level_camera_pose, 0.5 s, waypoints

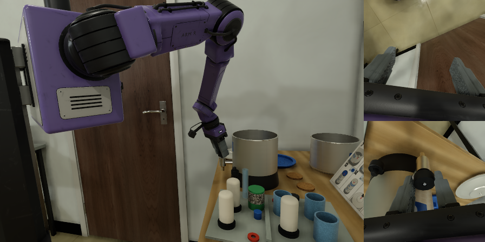R 149 283 821, 32 93 15, -43 0 90, 35. L -344 86 1055, 0 100 0, -63 0 77, 94. Base. Camera 398, -1 17 98, 100 6 0
R537571455532593515457500590035 L414521514500600500437500577094 B500500500

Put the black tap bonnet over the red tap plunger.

R537574455532593515457500590031
